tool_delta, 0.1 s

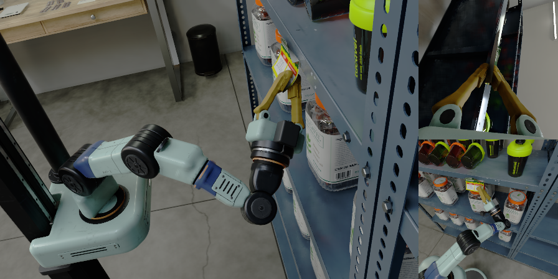R 75 344 559, 37 -54 76, -80 -60 -4, 0. Camera 1574, -12 62 78, 98 18 0

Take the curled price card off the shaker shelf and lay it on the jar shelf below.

R504511496500500500500
